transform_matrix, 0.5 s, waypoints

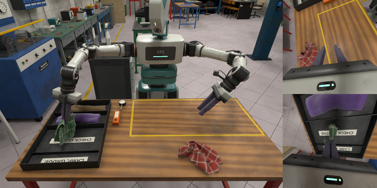R 625 -519 953, 21 -23 -95, 22 96 -18, 3. L 559 188 962, 0 -58 -82, -99 14 -9, 40. Base. Camera 1299 -106 1535, -85 -2 -53, -1 100 -2
right matrix: -0.953 0.220 0.210 0.625 0.171 0.958 -0.229 -0.519 -0.252 -0.182 -0.951 0.953; gripper: 0.003
left matrix: -0.164 -0.986 -0.002 0.559 -0.807 0.135 -0.575 0.188 0.568 -0.093 -0.818 0.962; gripper: 0.040
base: 0.000 0.000 0.000

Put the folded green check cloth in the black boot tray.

right matrix: -0.958 0.203 0.200 0.625 0.145 0.952 -0.271 -0.498 -0.246 -0.231 -0.942 0.920; gripper: 0.000
